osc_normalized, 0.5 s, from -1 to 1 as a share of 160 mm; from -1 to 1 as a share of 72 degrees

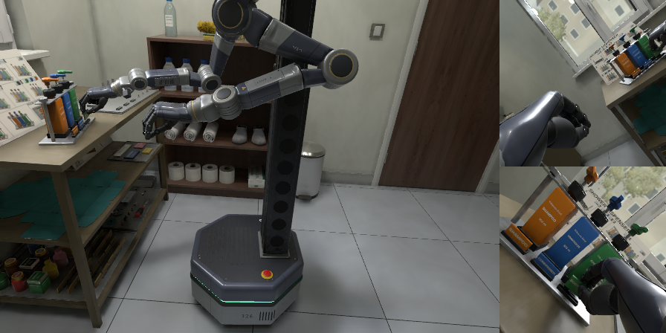R 657 -127 807, 47 -1 -88, 85 30 44, 0, tips 19 57 117, 21 71 127, 3 68 126, -10 38 59, -22 37 54. L 306 271 881, 58 -2 -82, -82 2 -58, 0, tips 14 -48 123, 21 -55 125, 4 -51 125, -13 -51 122, -28 -53 109. Base. Camera 74 1094 1199, -5 -89 -45, -100 3 5

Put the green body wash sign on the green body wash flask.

[-0.003, -0.012, -0.009, 0.000, 0.000, 0.000, 1.00, 0.000, 0.000, 0.000, 0.000, 0.000, 0.000, 0.000, 0.000, 0.000, 0.000, 0.000, 0.000, 0.000, 0.000, 0.000, 0.000, 0.000, 0.000, 0.000, 0.000, 0.000, 1.00, 0.000, 0.000, 0.000, 0.000, 0.000, 0.000, 0.000, 0.000, 0.000, 0.000, 0.000, 0.000, 0.000, 0.000, 0.000, 0.000, 0.000, 0.000]
